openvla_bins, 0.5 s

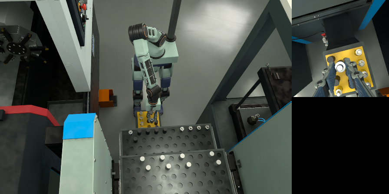R 42 150 1674, -1 68 74, -100 6 -7, 24. Base. Camera 1723, 4 -47 -88

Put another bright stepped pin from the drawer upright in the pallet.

118 157 184 128 128 128 26 128 128 128
